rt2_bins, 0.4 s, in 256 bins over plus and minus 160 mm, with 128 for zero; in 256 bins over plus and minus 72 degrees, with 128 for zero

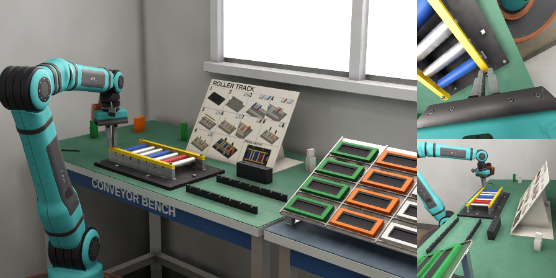R 290 234 898, 0 0 -100, -100 6 0, 8. Base. Camera -496 -1936 1508, 46 85 -25, 88 -48 -1

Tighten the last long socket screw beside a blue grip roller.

0 128 128 128 128 129 43 255 128 128 128
